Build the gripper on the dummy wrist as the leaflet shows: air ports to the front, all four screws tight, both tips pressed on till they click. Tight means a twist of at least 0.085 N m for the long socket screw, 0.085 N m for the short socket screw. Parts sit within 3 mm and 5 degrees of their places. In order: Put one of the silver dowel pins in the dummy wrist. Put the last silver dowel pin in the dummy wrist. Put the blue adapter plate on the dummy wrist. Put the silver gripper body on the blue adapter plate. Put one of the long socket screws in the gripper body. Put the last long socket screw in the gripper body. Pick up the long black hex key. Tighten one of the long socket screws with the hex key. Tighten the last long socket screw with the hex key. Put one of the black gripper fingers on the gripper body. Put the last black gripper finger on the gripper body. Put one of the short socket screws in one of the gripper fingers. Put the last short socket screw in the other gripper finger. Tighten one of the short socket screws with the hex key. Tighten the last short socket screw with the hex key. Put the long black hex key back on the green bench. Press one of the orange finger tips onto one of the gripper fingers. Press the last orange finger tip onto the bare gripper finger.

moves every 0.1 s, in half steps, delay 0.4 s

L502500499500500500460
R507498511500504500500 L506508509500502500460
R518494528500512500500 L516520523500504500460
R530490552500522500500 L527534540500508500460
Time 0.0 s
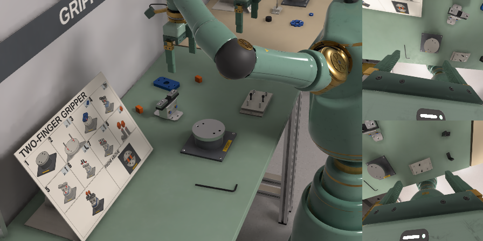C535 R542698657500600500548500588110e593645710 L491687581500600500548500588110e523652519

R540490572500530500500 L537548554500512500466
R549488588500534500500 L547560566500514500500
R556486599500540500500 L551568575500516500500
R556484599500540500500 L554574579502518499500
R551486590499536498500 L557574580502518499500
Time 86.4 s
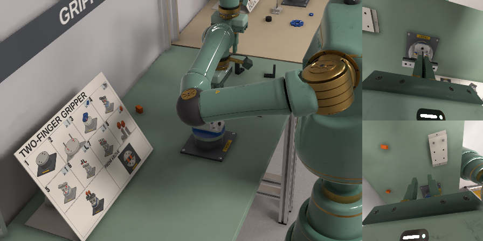C535 R527716647500600500593500462026e588665686 L516728588500600500469500405005e498683519

L500504500500388498500e496476501
L500504498500388498500
L502504498500388500500
L502504500500388500500
L502504500500388500500
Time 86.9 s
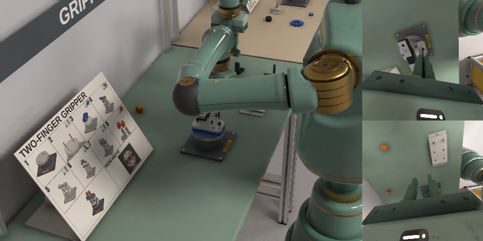C535 R527717647500600500593500462026e589665686 L516730589500600500569500427005e497675518

L500504500500386500500e498478502
L500504500502388500500
L500504500502390500500
L502504500500398500500
L502502500500436498500
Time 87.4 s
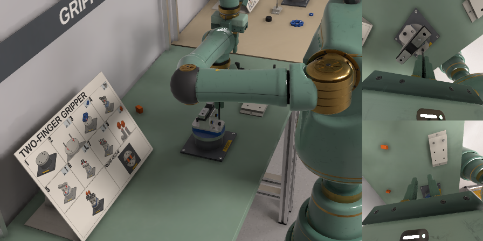C535 R527716647500600500593500462026e589665686 L516732588500600500597500526005e496667519

L502500500500476498500
L500498498
hold
hold
hold
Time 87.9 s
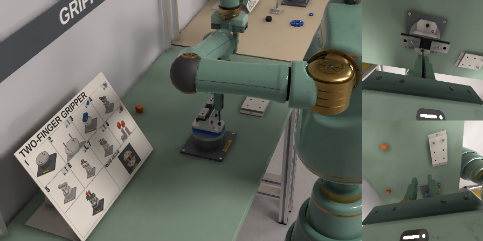C535 R527716647500600500593500462026e588665686 L516733589500600500539500592005e496661521

L500504500
L500510498500500502500
L502510498
L502508498
L502506500500504500500
L500504500500510500500
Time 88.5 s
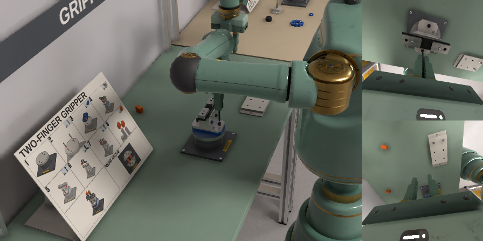C535 R527716647500600500593500462026e589665686 L516733588501600500537500593005e496661521

L500504498500530500500
L500500498500556500500
L500500498500584500500
L500500498498606500500e501532494
L500500498498614502500
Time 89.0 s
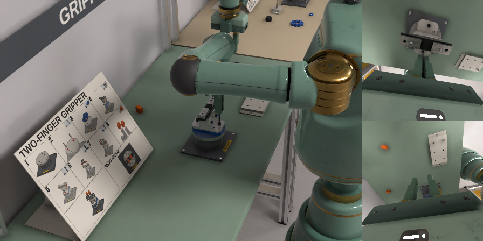C535 R527716647500600500593500462026e589665686 L516736588500600500540500592005e496663521

L500500498500616502500
L500500498500618500500
L500500498498618500500
L500500498498616502500e504534499
L500500498500616502500
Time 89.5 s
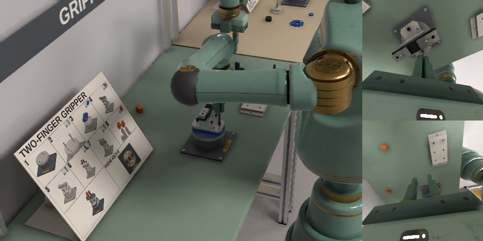C535 R527716647500600500593500462026e589665686 L516736588500600500595500533005e496670519

L500500498500618502500
L500500498500618502500
L500500500498616502500
L498500500498616502500e510532502
L498500500500618502500
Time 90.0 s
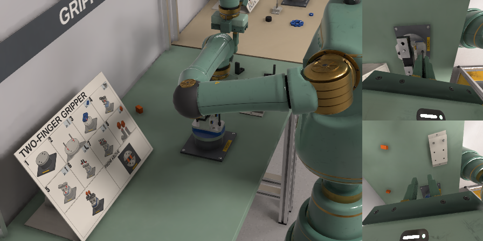C535 R527717647500600500593500462026e589666686 L516736588501600501571500429005e497678518

L498500498500618502500
L500500500500616502500
L500500500500616502500e512534502
L500500500500618500500
L498500500500608500500
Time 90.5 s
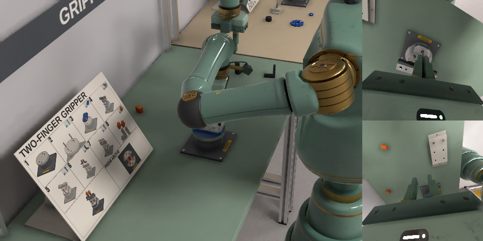C535 R527716647500600500593500462026e589665686 L516736588501600500467500405005e499686518

L500494500500564502500
L500490500502512502500
L500490500502470500500
L500494500500442500500e494486499
L502498498500416500500
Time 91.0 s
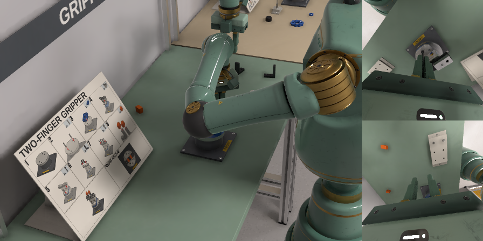C535 R527716647500600500593500462026e588665686 L516736588501600500401501485005e502694518

L502498500500394500500
L500498500500386500500
L500498500500384500500e490470498
L502498498502384500500
L502498498502384498500
